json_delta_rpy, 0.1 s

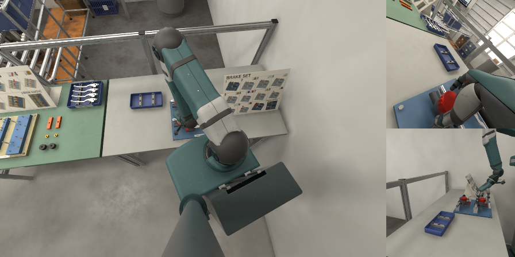R 388 61 124, 0 0 -100, 99 14 0, 46, tips 15 5 125, 15 88 126, 6 43 74. Base. Head -25 68. Camera -9 149 1002, 34 -16 -93, -42 -91 0

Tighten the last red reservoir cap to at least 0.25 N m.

{"arm": {"position": {"x": -5.2, "y": -0.7, "z": 0.0}, "grip": 0.44}}
